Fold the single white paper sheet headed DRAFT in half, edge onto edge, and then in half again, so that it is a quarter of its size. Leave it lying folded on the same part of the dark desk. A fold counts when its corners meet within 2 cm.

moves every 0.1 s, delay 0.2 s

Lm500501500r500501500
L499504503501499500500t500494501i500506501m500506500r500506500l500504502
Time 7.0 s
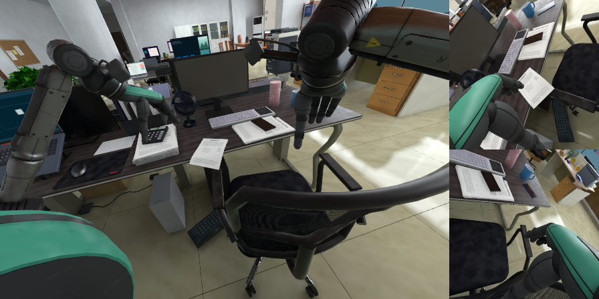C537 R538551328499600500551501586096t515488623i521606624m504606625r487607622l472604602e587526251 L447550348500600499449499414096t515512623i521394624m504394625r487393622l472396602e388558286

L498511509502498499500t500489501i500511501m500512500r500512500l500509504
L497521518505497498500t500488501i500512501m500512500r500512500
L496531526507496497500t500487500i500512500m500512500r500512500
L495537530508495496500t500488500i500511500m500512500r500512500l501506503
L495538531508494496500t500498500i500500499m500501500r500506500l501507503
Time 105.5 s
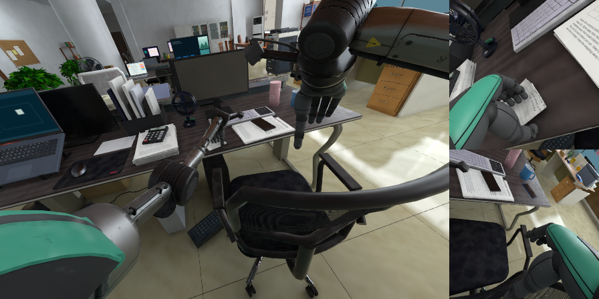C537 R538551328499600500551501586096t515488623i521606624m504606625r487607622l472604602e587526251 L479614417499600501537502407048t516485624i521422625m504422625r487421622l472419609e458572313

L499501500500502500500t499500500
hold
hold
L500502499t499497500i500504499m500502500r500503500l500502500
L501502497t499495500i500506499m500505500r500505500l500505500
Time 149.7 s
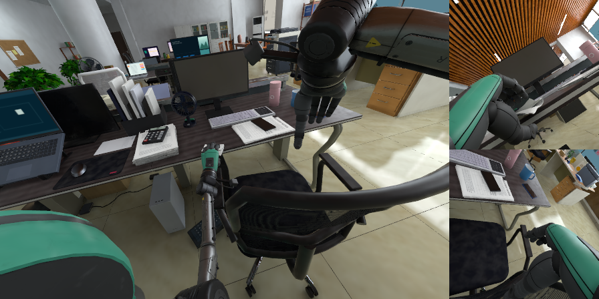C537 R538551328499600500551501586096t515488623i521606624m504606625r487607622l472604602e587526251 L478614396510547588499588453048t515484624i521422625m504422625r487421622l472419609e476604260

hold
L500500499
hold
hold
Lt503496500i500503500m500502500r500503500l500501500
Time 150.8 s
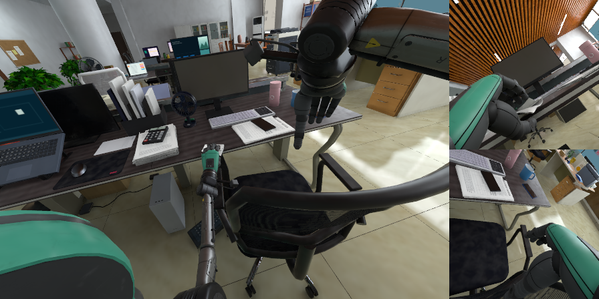C537 R538551328499600500551501586096t515488623i521606624m504606625r487607622l472604602e587526251 L478615396510547588499588453032t517472624i521426626m504425626r487426622l472424609e475605259

Lt501490498m500504500r500503500
Lt502490497i500505499m500504499r501503500
Lt502490497i500504499m500504499r501503500
Lt501491497i500504499m500504499r500503500
Lt501492498i500502500r500503500
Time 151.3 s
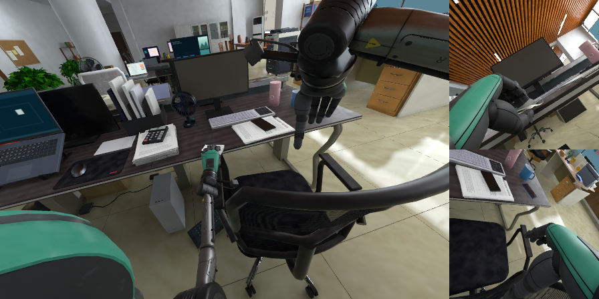C537 R538551328499600500551501586096t515488623i521606624m504606625r487607622l472604602e587526251 L478615396510547588499588453011t520457621i521432625m504431625r487431622l472426609e475605259

Lt501493498
Lt501493498
Lt501493497
Lt501494497
Lt501495498
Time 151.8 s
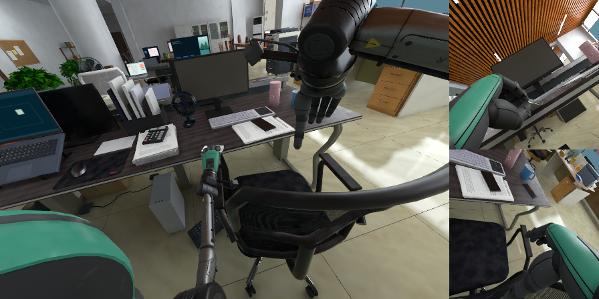C537 R538551328499600500551501586096t515488623i521606624m504606625r487607622l472604602e587526251 L478615396510547588499588453000t521447618i521433626m504434625r487433622l472426609e475605259

hold
hold
L499498502498499500500
L499497504494499501500
L497494508491498501500
L496492509488497501500e420512517
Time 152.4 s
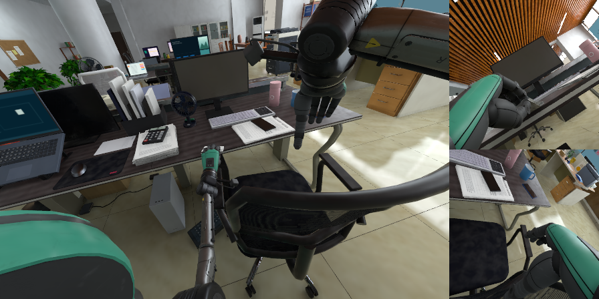C537 R538551328499600500551501586096t515488623i521606624m504606625r487607622l472604602e587526251 L478614396509550586499586450000t521445618i521432626m504434625r487433622l472426609e471606260

L498494508485496501500e417502528
L500499507482497502500
L499499509481497502500
L499497509481497501500
L499498509482497500500
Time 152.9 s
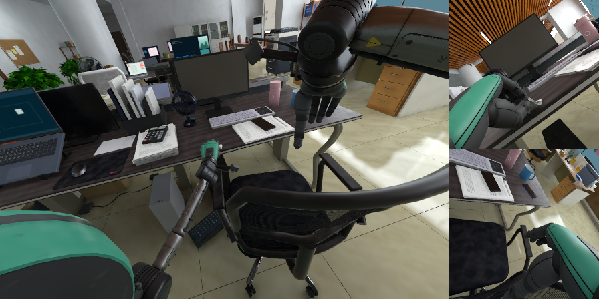C537 R538551328499600500551501586096t515488623i521606624m504606625r487607622l472604602e587526251 L477613400503572569500569428000t522445618i521432626m504434625r487433622l472426609e439606273

L499498508482497499500
L498498509481498499500
L499498509481498499500
L499499508482498500500
L499499507482498500500
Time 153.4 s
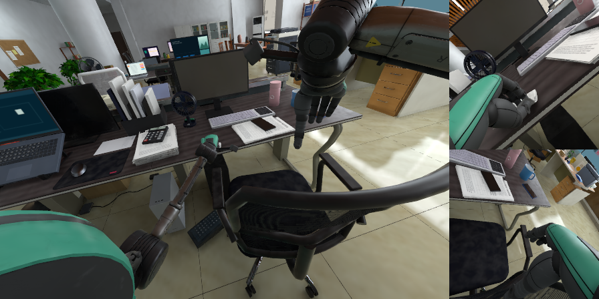C537 R538551328499600500551501586096t515488623i521606624m504606625r487607622l472604602e587526251 L476614404500591541504541409000t522445618i521432626m504434625r487433622l472426609e438599288

L499499507482499500500
L499499507482499499500
L499500507482499499500
L499499506482499499500
L500498506482500499500
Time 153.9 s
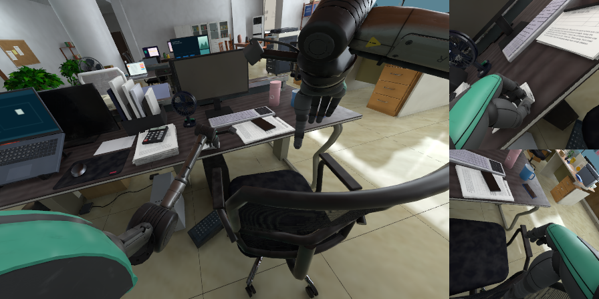C537 R538551328499600500551501586096t515488623i521606624m504606625r487607622l472604602e587526251 L476614406500600510506510401000t522444618i521432626m504434625r487433622l472426609e445589301

L500498506482500499500
L500498506482500499500
L500499506482500499500
L500500506484500499500
L500501504487500499500
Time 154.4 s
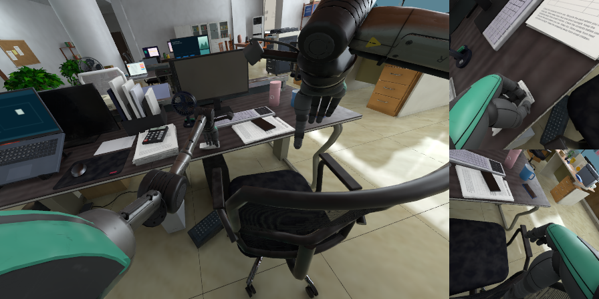C537 R538551328499600500551501586096t515488623i521606624m504606625r487607622l472604602e587526251 L475613409502597477506477403000t522445618i521432626m504434625r487433622l472426609e454570315

L500501500492500500500
L500501498496500500500e506469506
Le503487502
hold
hold
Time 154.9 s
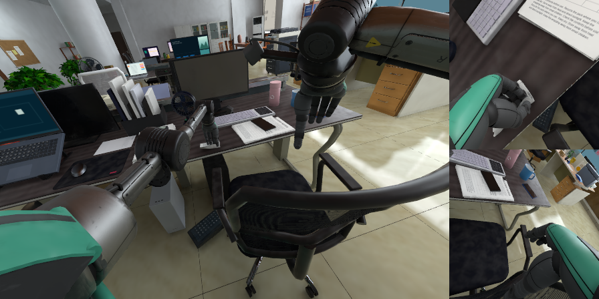C537 R538551328499600500551501586096t515488623i521606624m504606625r487607622l472604602e587526251 L475612409503593464506464407000t522445618i521432626m504434625r487433622l472426609e459548321

L500502499
hold
hold
Lt495511505
Lt497509504
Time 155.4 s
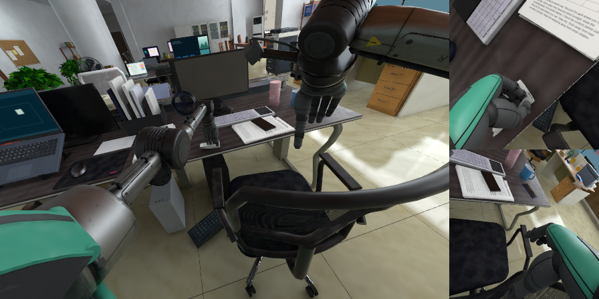C537 R538551328499600500551501586096t515488623i521606624m504606625r487607622l472604602e587526251 L475612409503593464506464407000t522445618i521432626m504434625r487433622l472426609e459549321

Lt498509503
Lt500508502
Lt500508502
Lt499508502
Lt499508501
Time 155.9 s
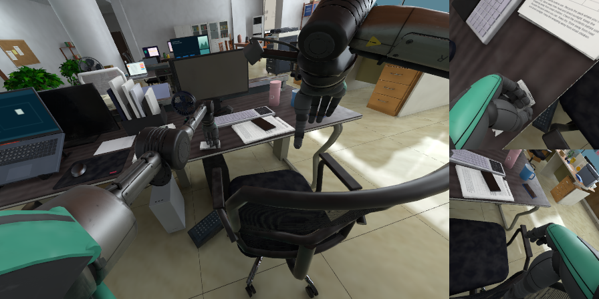C537 R538551328499600500551501586096t515488623i521606624m504606625r487607622l472604602e587526251 L475612409503593464506464407010t519459623i521434625m504434625r487433622l472426609e459549321

Lt499507501
Lt499507500
Lt499508500
Lt499508500
Lt499509500
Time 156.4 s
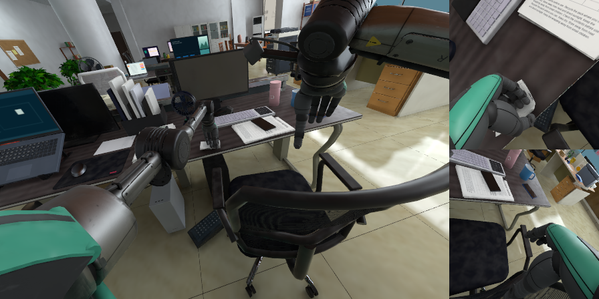C537 R538551328499600500551501586096t515488623i521606624m504606625r487607622l472604602e587526251 L475612409503593464506464407021t517470624i521434625m504434625r487433622l472426609e459549321

L500499500t498509500
L499495501502500500500t498509500
L499489500504500500500t499506500
L497483498506500500500e486538491
L495478498509501500500
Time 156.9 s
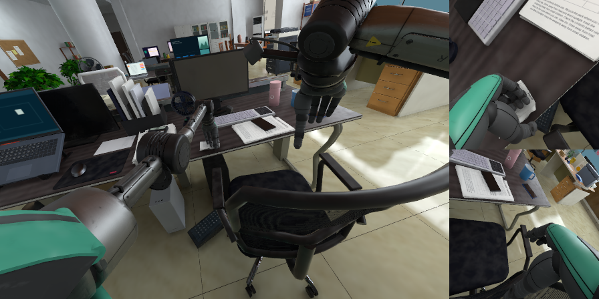C537 R538551328499600500551501586096t515488623i521606624m504606625r487607622l472604602e587526251 L475611409502594467506466406034t515483624i521434625m504434625r487433622l472426609e458557319

L491480498512502500500
L487483499513502499500
L484484501514502499500
L485485502514502499500
L488489501511502499500
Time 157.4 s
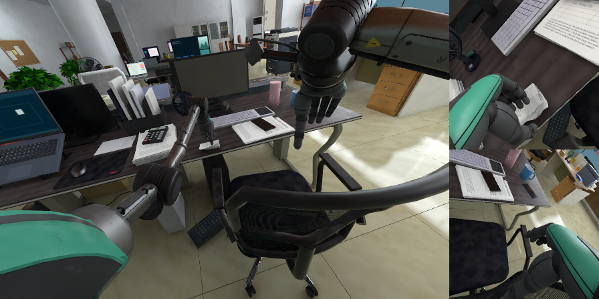C537 R538551328499600500551501586096t515488623i521606624m504606625r487607622l472604602e587526251 L470601409502599487503487401035t515484624i521434625m504434625r487433622l472426609e448574313

L492492500508501499500
L495495500
hold
hold
hold
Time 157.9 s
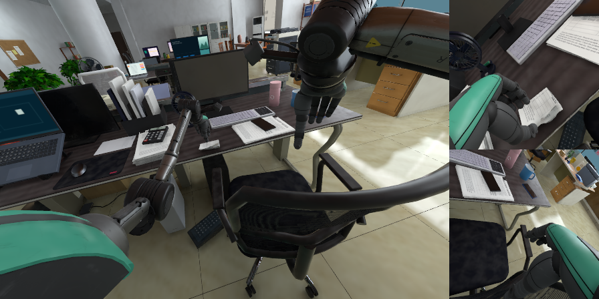C537 R538551328499600500551501586096t515488623i521606624m504606625r487607622l472604602e587526251 L467598410503600500501500400035t515484624i521434625m504434625r487433622l472426609e443579310

Lt498495501
Lt498491499
Lt498490499
Lt500490499
Lt501492499
Lt501493499
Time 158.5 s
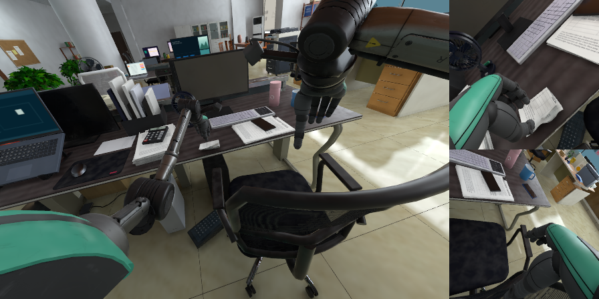C537 R538551328499600500551501586096t515488623i521606624m504606625r487607622l472604602e587526251 L467598410503600499501499400025t513474624i521434625m504434625r487433622l472426609e443578310

Lt501493499
L500500500t501494499
Lt501494499
Lt501494499
Lt501494499
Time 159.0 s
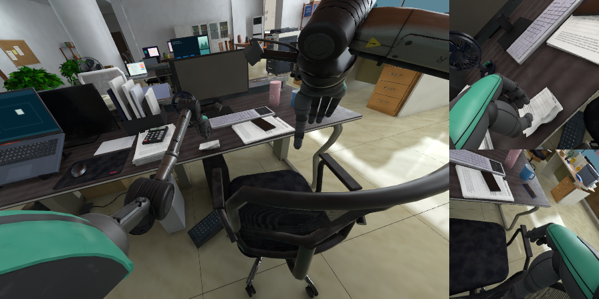C537 R538551328499600500551501586096t515488623i521606624m504606625r487607622l472604602e587526251 L467598410503600499501499400014t515463622i521434625m504434625r487433622l472426609e443578310

Lt501494499
L501500500t501494499
L506503500500497500500t501494499
L513508501500493501500t501494498
L521515502499489501500t501493498
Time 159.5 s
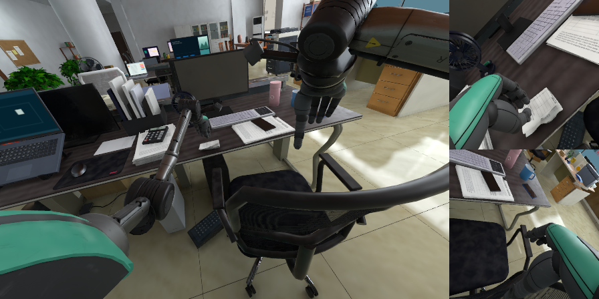C537 R538551328499600500551501586096t515488623i521606624m504606625r487607622l472604602e587526251 L468598410504600499503499400005t516454621i521434625m504434625r487433622l472426609e444578310

L526520502498487501500t501493498
L520522502498490501500
L510523501499495501500
L503521500499498500500
L500518500
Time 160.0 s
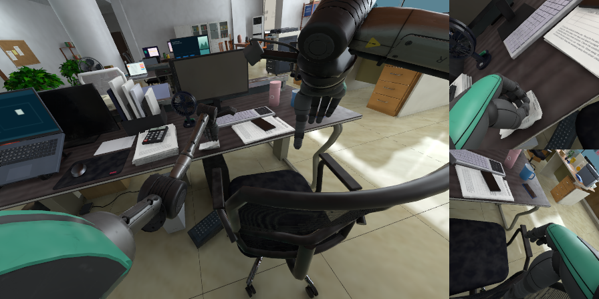C537 R538551328499600500551501586096t515488623i521606624m504606625r487607622l472604602e587526251 L477609411502600497520497402000t518446618i521434625m504434625r487433622l472426609e452578310

L500512500
L500507499
hold
hold
L500502500
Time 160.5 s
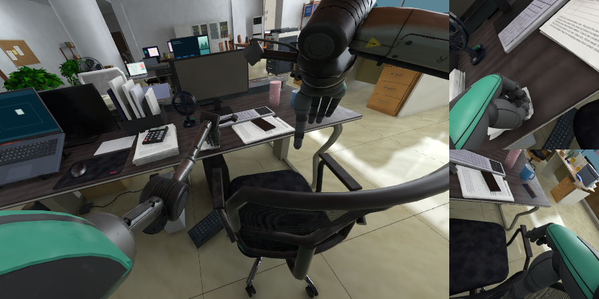C537 R538551328499600500551501586096t515488623i521606624m504606625r487607622l472604602e587526251 L477614411502600497520497402000t518446618i521434625m504434625r487433622l472426609e452579309

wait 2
Lt500511504
Lt501511504
Lt501511504
Lt500510503
Lt499509502
Lt499509502
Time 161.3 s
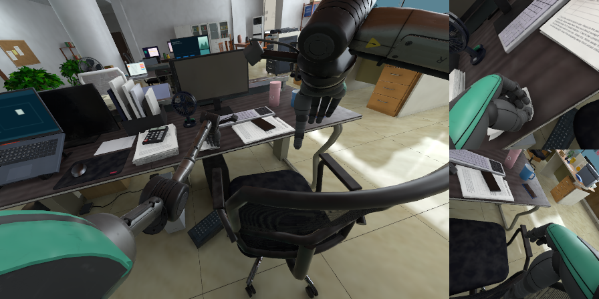C537 R538551328499600500551501586096t515488623i521606624m504606625r487607622l472604602e587526251 L477614412502600497520497402007t519456622i521434625m504435625r487433622l472426609e452579310

hold
hold
hold
hold
L500501501
L500501502
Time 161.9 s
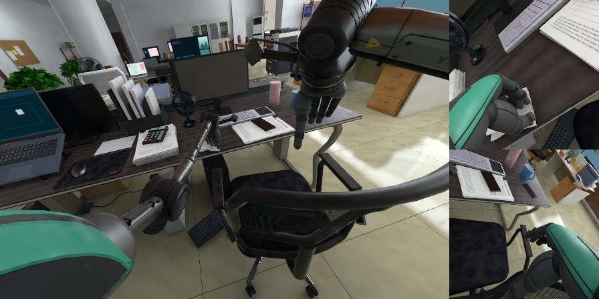C537 R538551328499600500551501586096t515488623i521606624m504606625r487607622l472604602e587526251 L477614412502600497520497402016t518465624i521434625m504435625r487433622l472426609e452579310

L499501503
L499501505
L499501505
L499500503
L499496501
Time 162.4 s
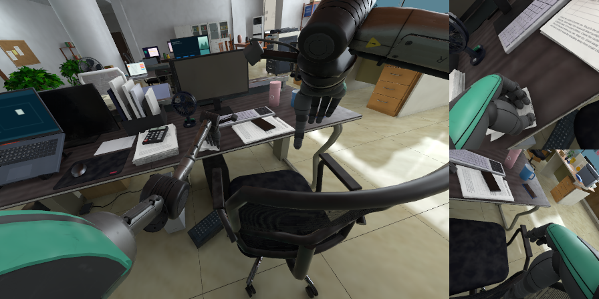C537 R538551328499600500551501586096t515488623i521606624m504606625r487607622l472604602e587526251 L477614413502600497520497402016t517466624i521435625m504435625r487433622l472426609e453577311

L499491501
L498484500501500500500
L496479497502500500500
L489477493507501501500
L482477490511502502500
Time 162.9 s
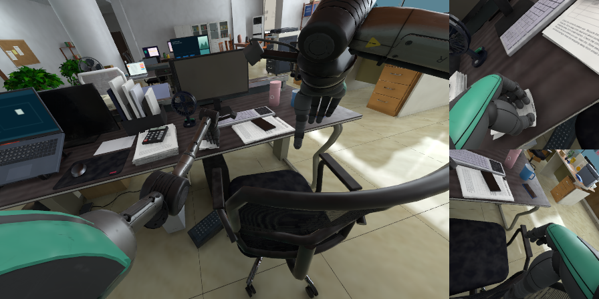C537 R538551328499600500551501586096t515488623i521606624m504606625r487607622l472604602e587526251 L476610414502600498520497402017t517466624i521434625m504434625r487433622l472426609e452576311

L478477487513502502500
L477478486514502501500
L481483488512502501500
L486488491509502501500
L493494496504501501500
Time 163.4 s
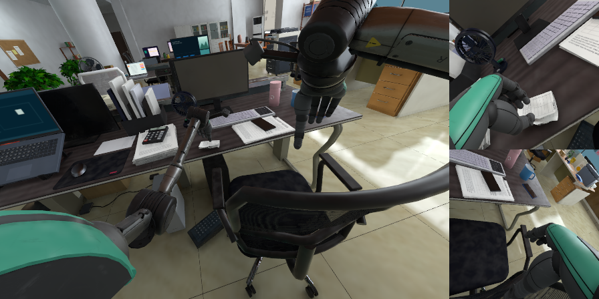C537 R538551328499600500551501586096t515488623i521606624m504606625r487607622l472604602e587526251 L467598408500598519517518403017t517466625i521434625m504434625r487433622l472426609e440588302

L498498499
hold
hold
L497494494t498507500l500505500
L494487488t498512500i500494500m500494500r500494500l501500500
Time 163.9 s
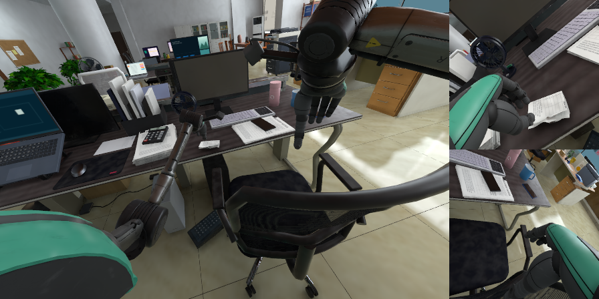C537 R538551328499600500551501586096t515488623i521606624m504606625r487607622l472604602e587526251 L464596407499597524516524404017t517466625i521434625m504434625r487433622l472426609e437589300

L490478481t498516500i500489500m500488500r500489500l501493500
L487473476t499518500i500484500m500484500r500485500l500486500
L486470474t499518500i500483500m500483501r500483500l500486500
L486470474t500518500i500482500m500483500r500484500l500487498
L488475479t500518500i500483500m500482500r500484500l501488496
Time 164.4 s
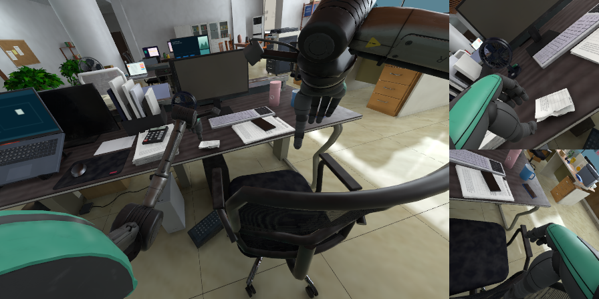C537 R538551328499600500551501586096t515488623i521606624m504606625r487607622l472604602e587526251 L460586399500597524516524404050t515485625i521420625m504420625r487420622l472417610e432590297

L492483485t500518499i500487500m500482500r500485500l500487494
L496491492t500512498i500492500m500487500r500486500l500489495
Li500493498
Li500496499l499494497
hold
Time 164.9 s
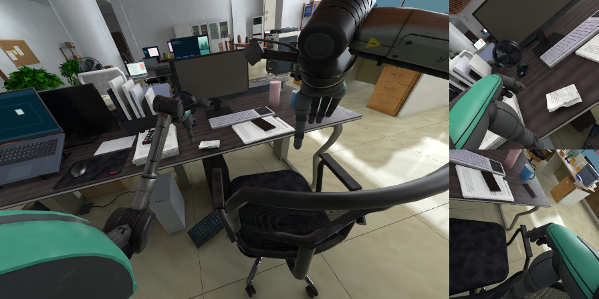C537 R538551328499600500551501586096t515488623i521606624m504606625r487607622l472604602e587526251 L455577390499597524516524404096t515511623i521397625m504395626r487395622l473400605e430590297

hold
hold
hold
hold
hold
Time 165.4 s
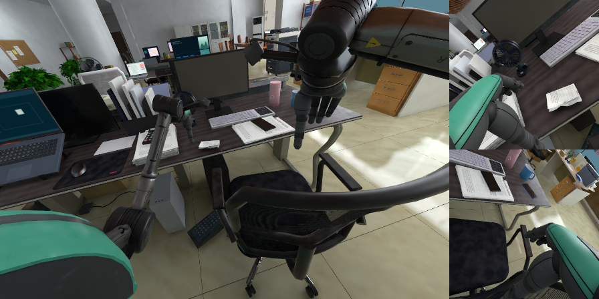C537 R538551328499600500551501586096t515488623i521606624m504606625r487607622l472604602e587526251 L455577390499597524516524404096t515512623i521394624m504394625r487393622l472395602e430590297

hold
hold
hold
hold
hold
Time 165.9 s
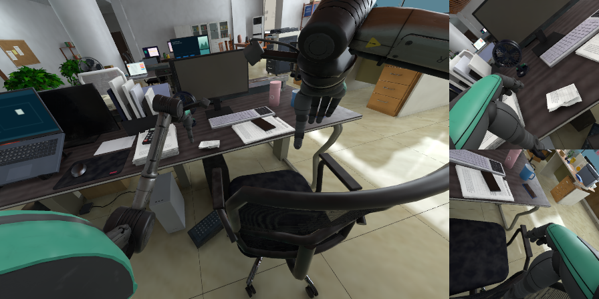C537 R538551328499600500551501586096t515488623i521606624m504606625r487607622l472604602e587526251 L455577391499597524516524404096t515512623i521394624m504394625r487393622l472395602e430590297

done
